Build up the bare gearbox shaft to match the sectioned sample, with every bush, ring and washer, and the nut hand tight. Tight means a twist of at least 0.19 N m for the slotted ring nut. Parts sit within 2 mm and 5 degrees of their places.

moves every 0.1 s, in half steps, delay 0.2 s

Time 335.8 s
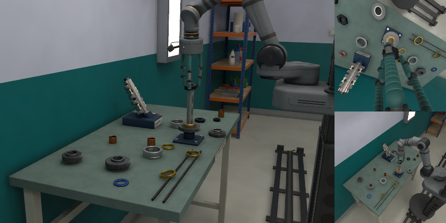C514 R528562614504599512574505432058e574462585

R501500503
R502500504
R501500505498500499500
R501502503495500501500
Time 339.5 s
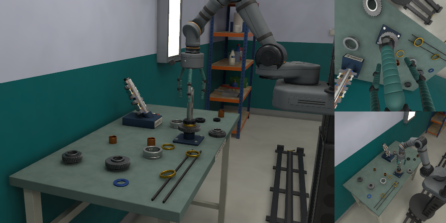C514 R528575615499600501576501435098e568466593

R496444523499490497500
R490462545498492499500
R485484570498492499500
R481504588498490499500
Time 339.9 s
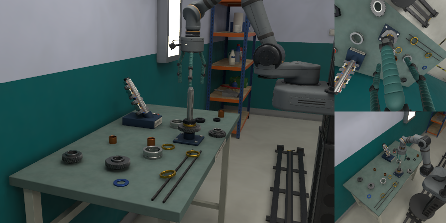C514 R528560618500600501580501441098e575461591

R480532590500490500500
R483556585500492500500
R485574574502490501500
R486586568502490501500
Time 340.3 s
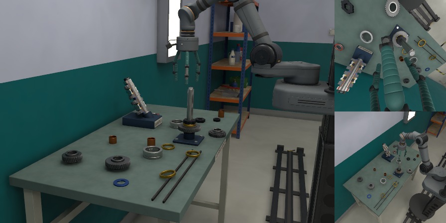C514 R524563636501600500584499446098e569465604

R487590559501492503500e463554552
R486592556501492503500
R486594552502490504500
R486594552502490504500
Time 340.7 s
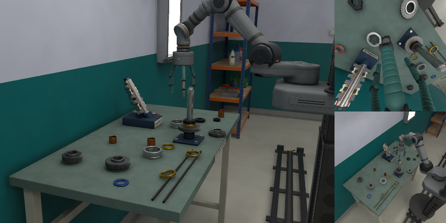C514 R521582651501600499588499452098e560475618

R488588549502492501500
R490580545502494501500
R491566536502494504500
R493552528502494504500
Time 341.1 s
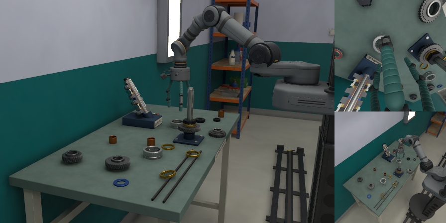C514 R518601662502600499591498458098e553490630

R495534520
R497522512
R499510506
hold
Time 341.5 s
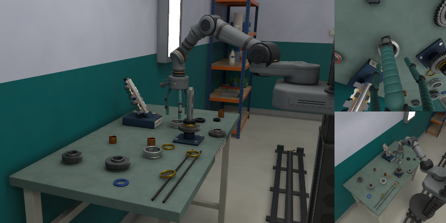C514 R517611667500600500592500461098e550499636

hold
hold
R499518502
R499534502
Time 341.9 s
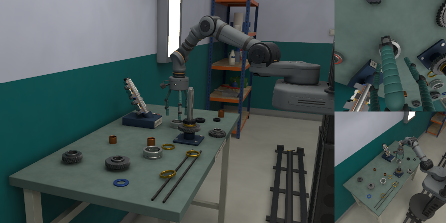C514 R517612668500600501592500461098e550500637

R497534501
R497522501
R500510500
hold
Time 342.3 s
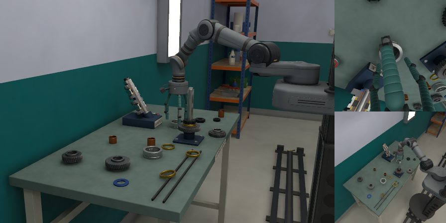C514 R517618668500600500592500461098e549504638

hold
R500500500500500500473
hold
hold
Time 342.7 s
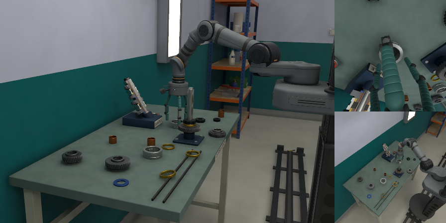C514 R517619668500600501592500461098e549505638

hold
hold
hold
hold
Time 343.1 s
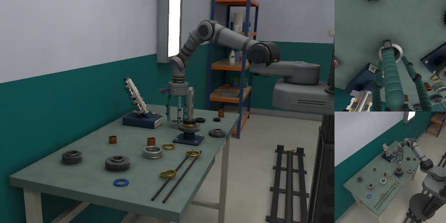C514 R517619668500600501592500461080e549505638

hold
hold
hold
hold
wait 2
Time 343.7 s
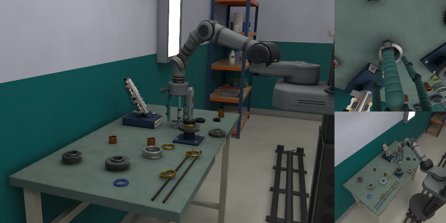C514 R517619668500600501592500461079e549505638

hold
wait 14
R503502499
hold
hold
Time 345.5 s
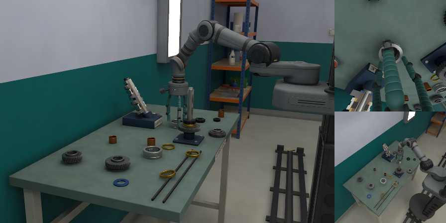C514 R517619668500600501592500461078e549505638

R501482498
R502460497
R501430487500498500500
R507410472
R509404461500498500490
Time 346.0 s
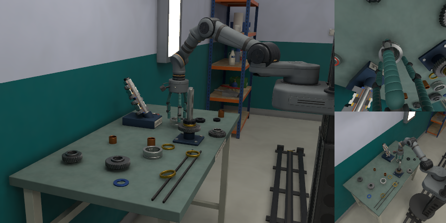C514 R517614667500600500592500461078e550502637

R509404457
R507406456
R508406454498498499500
R509406452498496499500
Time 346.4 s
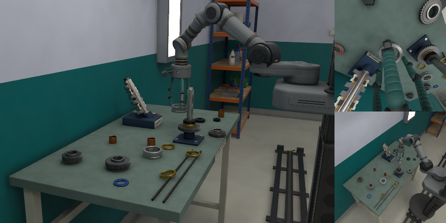C514 R519593659499600501593501462078e555486628

R510406450
R510406450501496498500
R511408449
R511412444498496499500
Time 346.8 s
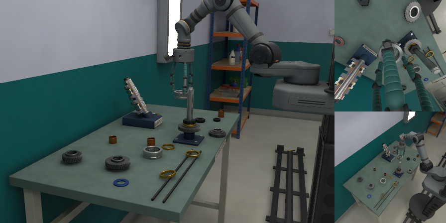C514 R521573649500600500593500464078e562473617

R513420438
R513432429500498500500
R515448421500496500500
R516472419
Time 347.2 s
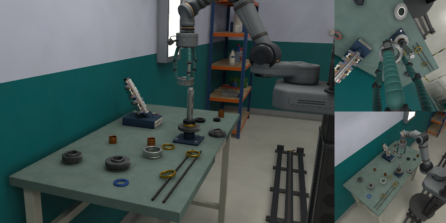C514 R524556636500600500594500466078e570464606

R515494426498498499500
R513510438
R508516454
R506516473
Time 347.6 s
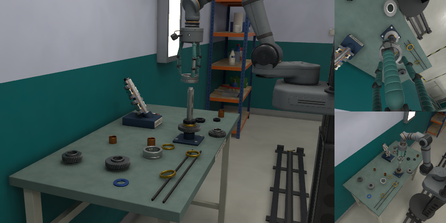C514 R528551620500600500595501468078e577460594

R503512490
R501506498
hold
hold
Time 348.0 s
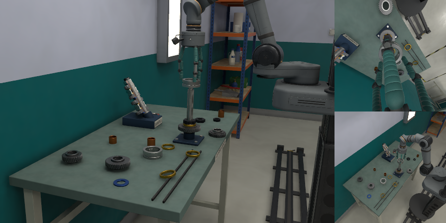C514 R529555615500600500595500468078e578459590

hold
hold
R500516500
R500538500
R501558498
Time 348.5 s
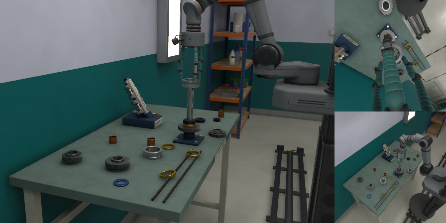C514 R528556615500600500595500468078e578460590

R501568498
R501572498
R500572500
R500572500
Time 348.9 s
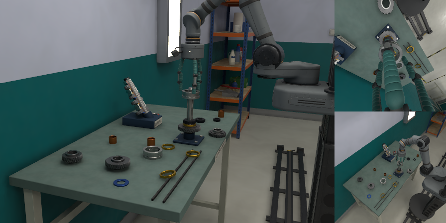C514 R529570615500600500595500468078e573462592

R503570499
R503560499
R500548500
R499532502
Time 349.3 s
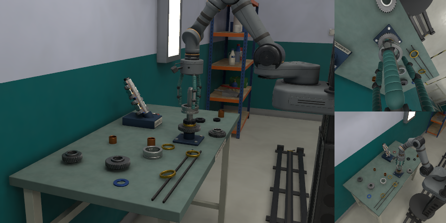C514 R529587615500600500595500468078e564468596

R500522500
R503514499
R503508499
hold
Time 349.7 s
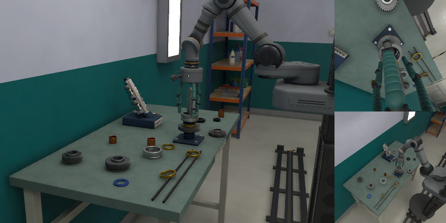C514 R528594615500600500595500468078e560472598

R500498500
hold
hold
R500504500
R501512498
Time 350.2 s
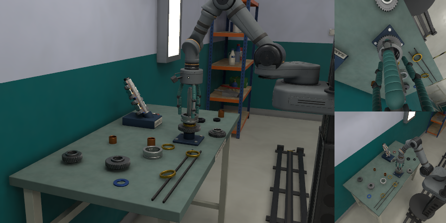C514 R528595615500600500595500468078e559473599

R501514498
R500510500
R500504500
hold
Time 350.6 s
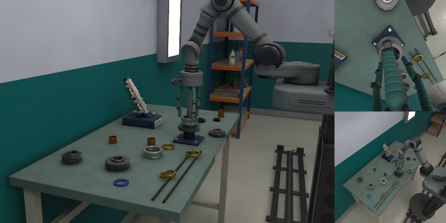C514 R528598615500600500595500468078e557475599

hold
R503498499500500500514
hold
R500498500
R500500500
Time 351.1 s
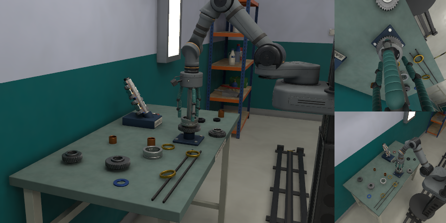C514 R528599615500600500595500468079e557475600

hold
hold
hold
hold
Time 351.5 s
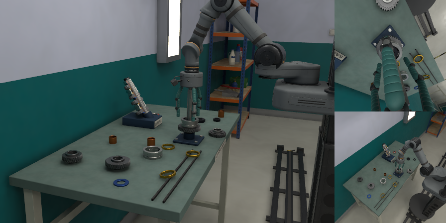C514 R528599615500600500595500468092e557475600

R500478500500500500484
R500454500
R500426500
R500408500
R500398500
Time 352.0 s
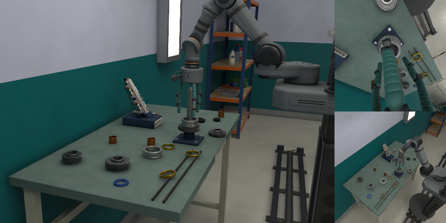C514 R529592615500600500595500468081e560472598

R500398500
R500408500
R500422496
R499442481
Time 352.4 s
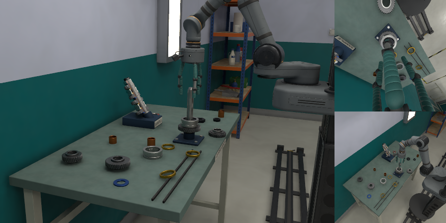C514 R529570615499600500595501468076e571463593

R498462464
R499492449
R500518440e499502462
R501546434
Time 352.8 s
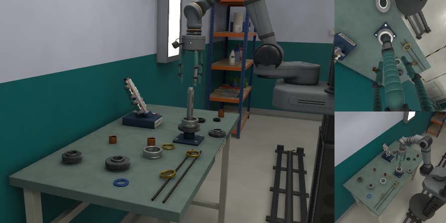C514 R529559609499600500595501468076e578460589

R501568431
R500580436
R500586440
R500588440
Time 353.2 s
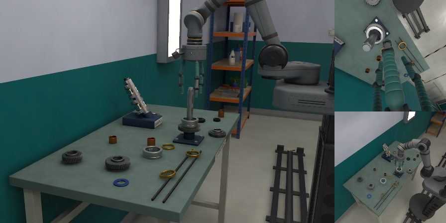C514 R529570595500600500595500468076e575461581

R500590440
R499590442
R500588444
R500580447
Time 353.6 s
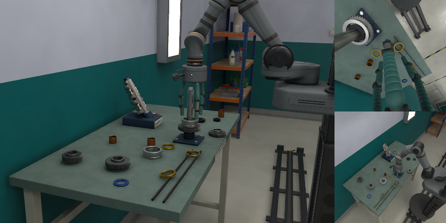C514 R529590582501600500595499468077e565468575

R500572452
R500560461
R499548469
R498532480
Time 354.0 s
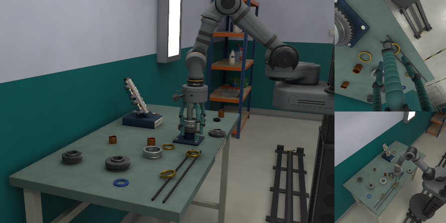C514 R529607570501600500595499468076e554479569

R500518488
R501508494
hold
hold
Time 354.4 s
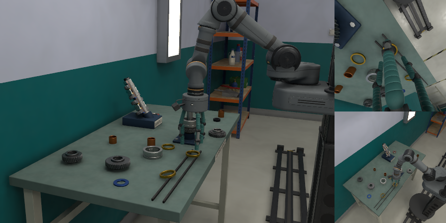C514 R529614567500600500595500468077e550484565

R499514497
R500528496
R499534497
R498532499
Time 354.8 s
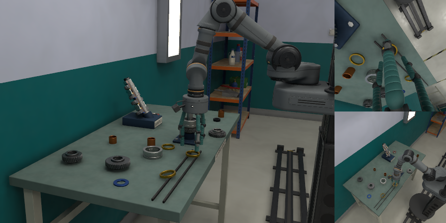C514 R529616566500600500595500468076e550486565

R500524500
R500514500
hold
hold
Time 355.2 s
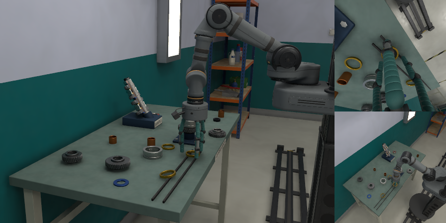C514 R529622566500600500595500468077e546491565

R500500500500500500473
R500500500
hold
hold
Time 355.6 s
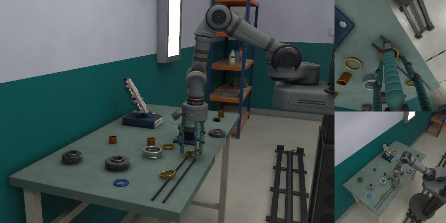C514 R529622566500600500595500468072e546492565

hold
hold
hold
hold
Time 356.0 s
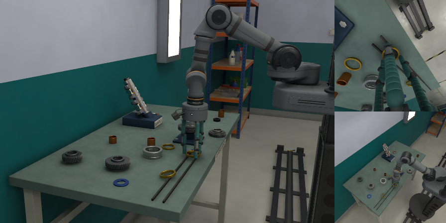C514 R529622566500600500595500468055e546492565

R500500500500500500490
hold
hold
hold
hold
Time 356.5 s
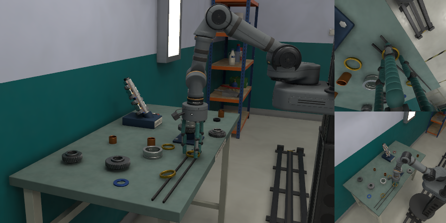C514 R529622566500600500595500468055e546492565

R499478502
R499452506
R501430522
R500416537
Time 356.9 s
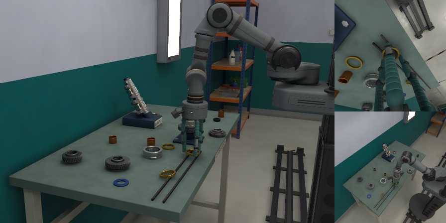C514 R529619566500600500595500468055e547490565

R500408548
R501404554
R502406557
R501406558
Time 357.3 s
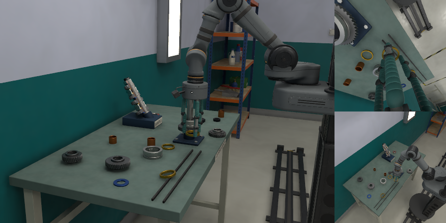C514 R529600574499600500595501468055e556476570

R498408559
R498408559
R499408562
R499410562
